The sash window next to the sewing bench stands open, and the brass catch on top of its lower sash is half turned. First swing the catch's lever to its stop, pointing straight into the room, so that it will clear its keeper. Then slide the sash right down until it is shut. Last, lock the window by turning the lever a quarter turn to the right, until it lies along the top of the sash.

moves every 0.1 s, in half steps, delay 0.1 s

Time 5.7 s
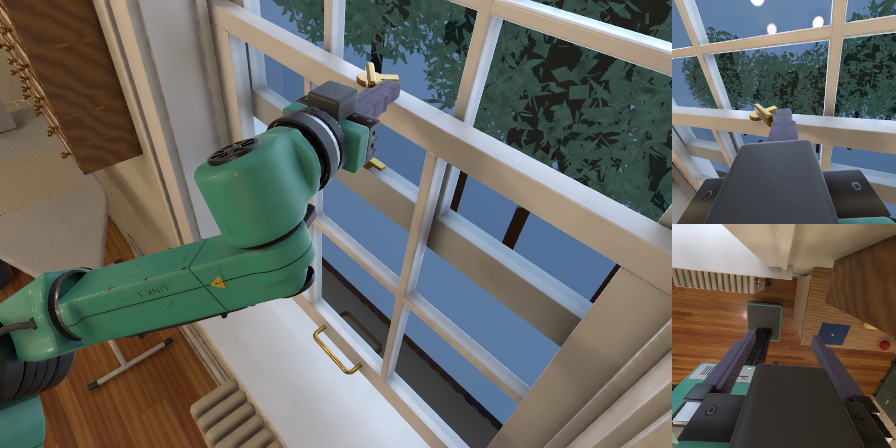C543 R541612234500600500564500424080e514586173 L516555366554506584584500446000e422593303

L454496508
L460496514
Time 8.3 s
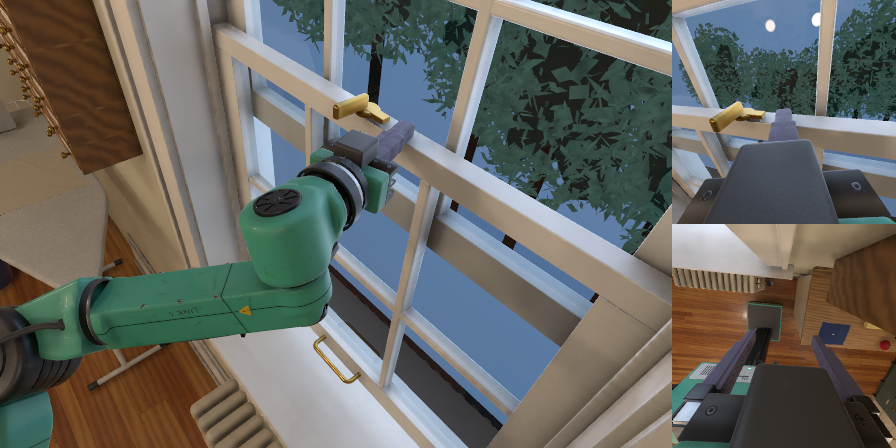C543 R540612234500600500564500424080e514585173 L523572367554507584584499446000e422598307

L499588498494500506500
L499586498492500507500e489518512
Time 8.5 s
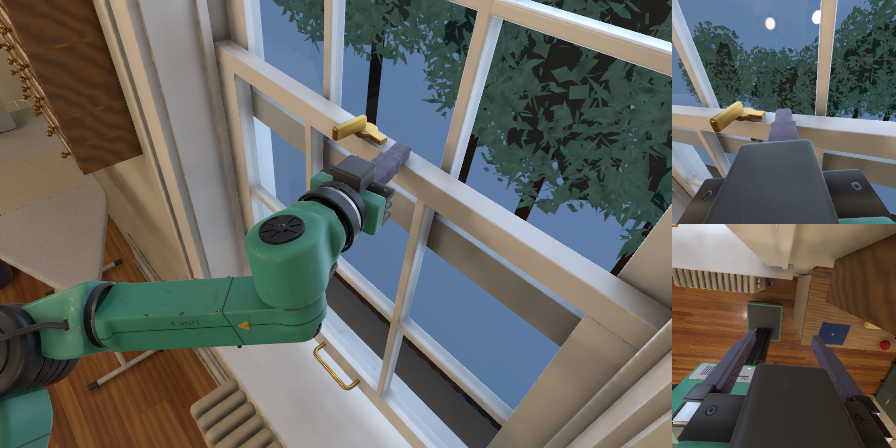C543 R540612234500600500564500424080e514585173 L523580367554507584584500446000e421601310

L499576498
L501562497
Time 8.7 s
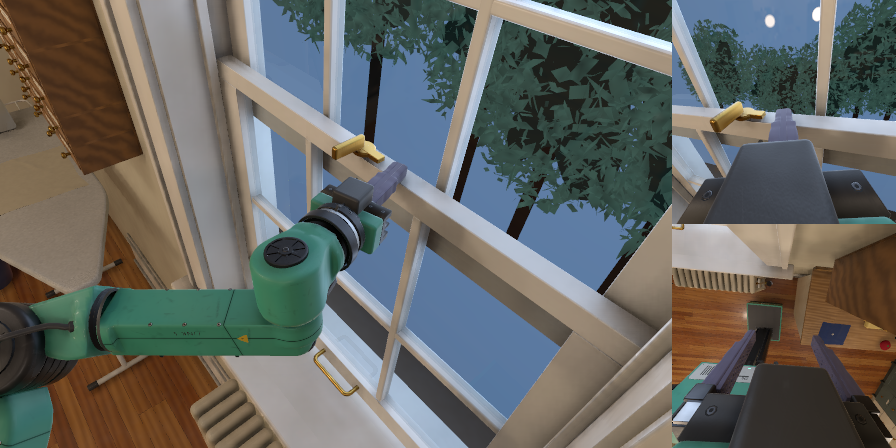C543 R540612234500600500564500424080e514586173 L523587367553509584584500446000e419603311

L502548499
L502540499
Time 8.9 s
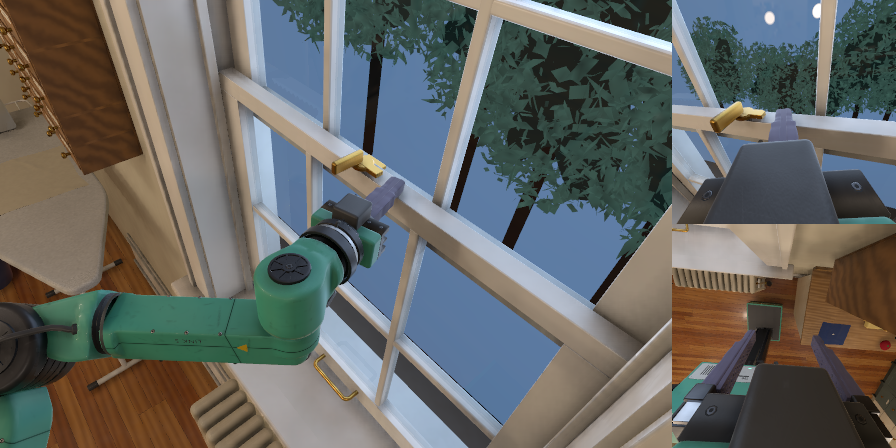C543 R540612234500600500564500424080e514586173 L523592367553509584584500446000e419604312

L501536497
L501534497
